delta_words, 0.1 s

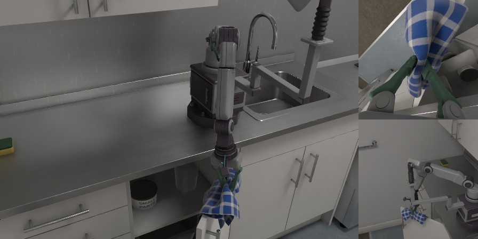R 163 700 778, 14 99 -7, -90 15 42, 5. Camera 1616, 0 51 86, 100 -1 0

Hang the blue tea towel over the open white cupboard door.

R right 0 tipright 1 open 29
